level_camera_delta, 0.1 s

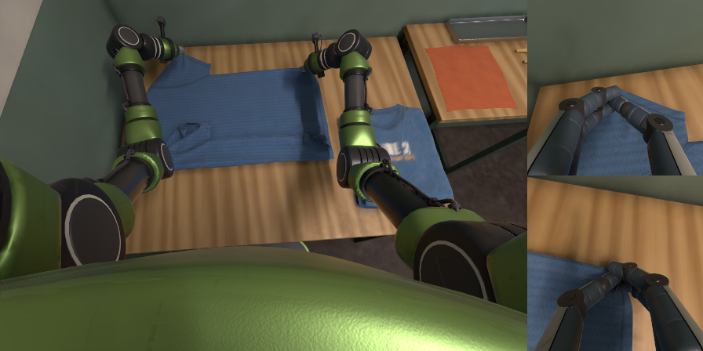R 170 687 674, -5 79 61, 96 -14 25, 0, tips 0 -1 144, 12 0 146, -12 9 147. L -319 643 724, -5 64 77, 98 18 -9, 0, tips 0 0 144, 12 -2 146, -12 -5 147. Base. Camera 730, 0 94 34, 100 0 0

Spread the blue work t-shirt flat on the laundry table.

R506494492502503503500t500523485i500481489m500478489 L501483482502498497501t500503501i500499500m500503499 B500500500
